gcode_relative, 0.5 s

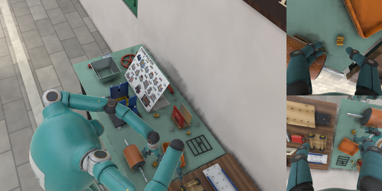R 341 -438 282, 1 0 -100, 0 100 0, 126, tips 0 -75 146, 12 74 147, -12 74 147. L 374 -266 80, 1 -5 -100, 34 -94 5, 60, tips 0 39 145, 12 -38 146, -12 -37 146. Base. Camera -172 -766 1581, 42 47 -77, 78 -63 4

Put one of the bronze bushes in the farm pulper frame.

T2 G91 G1 X0.4 Y0.8 Z-13.4 A0.0 B0.0 C0.0 S60.2
